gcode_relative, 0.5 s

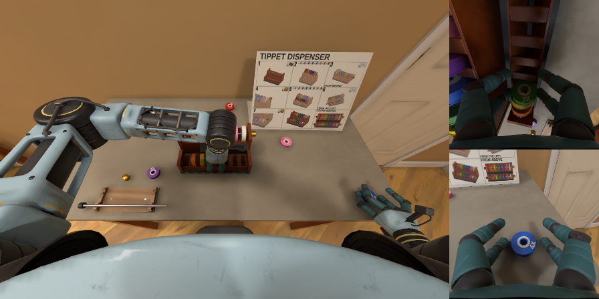R 261 -503 34, 91 -17 -38, -18 -98 0, 58, tips 19 -37 131, 19 37 131, -19 37 131, -19 -37 131. L 376 36 62, 18 14 -97, -98 -4 -19, 40, tips 19 28 131, 19 -28 131, -19 -28 131, -19 28 131. Base. Head 0 58. Camera 120 -2 540, 53 0 -85, 0 -100 0

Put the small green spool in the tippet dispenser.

T1 G91 G1 X0.0 Y0.0 Z0.0 A0.0 B0.0 C0.0 S58.1
T2 G91 G1 X-0.1 Y-2.0 Z0.2 A-2.5 B0.1 C-0.8 S40.1
